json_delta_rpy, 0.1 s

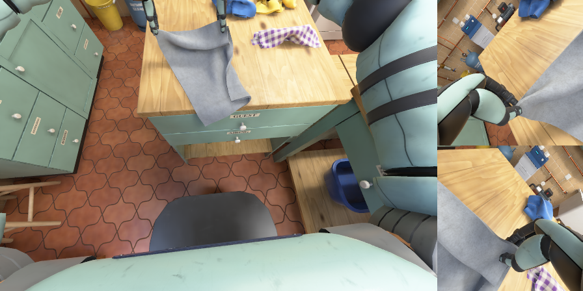R 711 -76 911, -17 0 -99, 99 0 -17, 2, tips 12 34 103, 19 47 105, 4 49 105. L 710 135 912, -17 0 -99, -99 0 17, 0, tips 15 -35 103, 17 -48 105, 3 -47 105. Base. Head -6 54. Camera 199 -7 1220, 34 -6 -94, -10 -100 3

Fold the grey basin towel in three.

{"right": {"position": {"x": 7.1, "y": -0.9, "z": -7.7}, "rotation": {"roll": 0.0, "pitch": -0.5, "yaw": 0.0}, "grip": 0.00}, "left": {"position": {"x": 7.4, "y": -0.4, "z": -7.6}, "rotation": {"roll": -0.3, "pitch": -0.4, "yaw": 0.0}}}
